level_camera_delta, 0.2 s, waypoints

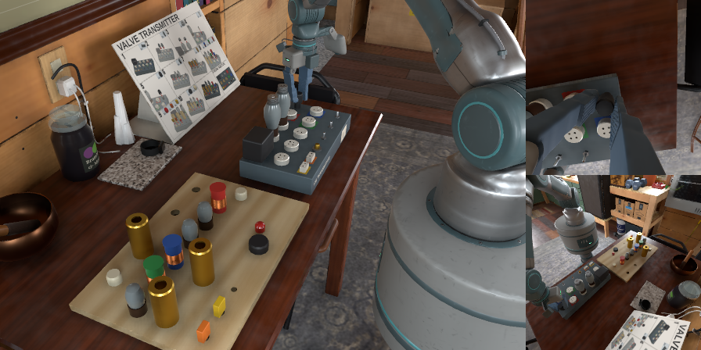R 111 609 1213, 0 100 0, 78 0 63, 25. Camera 696, 0 59 80, 100 0 0

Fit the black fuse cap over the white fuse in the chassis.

R500500502500500500511
